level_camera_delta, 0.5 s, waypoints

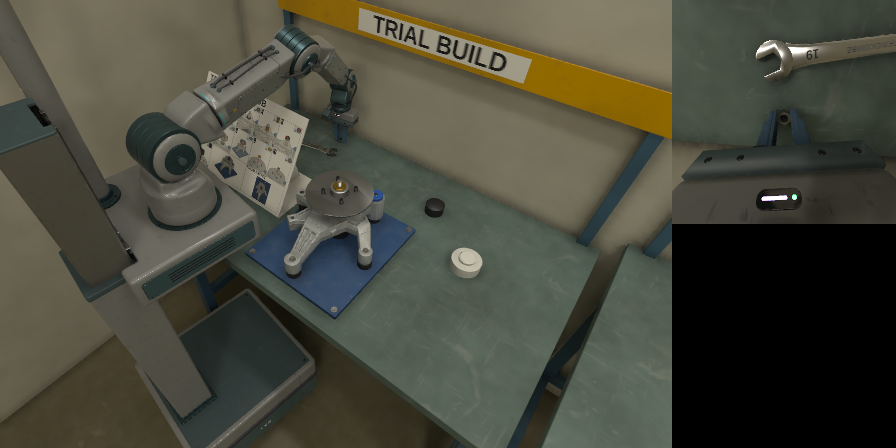R 21 866 1224, 0 100 0, -88 0 47, 18. Base. Camera 882, 0 73 68, 100 -1 0

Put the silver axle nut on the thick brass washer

R513451479501492501482 B500500500
